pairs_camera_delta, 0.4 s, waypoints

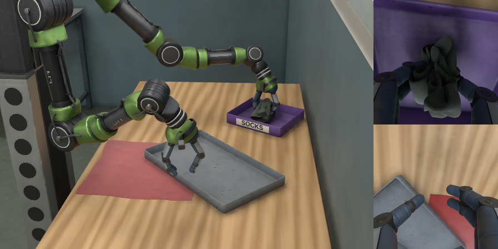R -11 125 1415, 3 91 42, -100 6 -7, 34, tips 0 -26 145, 12 25 146, -12 25 146. L 326 -57 2060, 3 90 43, 80 23 -55, 26, tips 0 22 146, 12 -21 147, -12 -22 147. Base. Camera 877, -3 -90 -43

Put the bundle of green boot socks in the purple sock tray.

R: position x=+0 y=+0 z=+0 grip=+1 thumb thumb_x=+0 thumb_y=-1 thumb_z=+0 index index_x=+0 index_y=+0 index_z=+0 middle middle_x=+0 middle_y=+0 middle_z=+0 | L: position x=-1 y=+13 z=+4 rotation rx=+0.1 ry=+0.2 rz=-0.3 grip=-3 thumb thumb_x=+0 thumb_y=-2 thumb_z=+0 index index_x=+0 index_y=+2 index_z=-1 middle middle_x=+0 middle_y=+3 middle_z=+0 | base forward=+0 left=+0 turn_left=+0.0
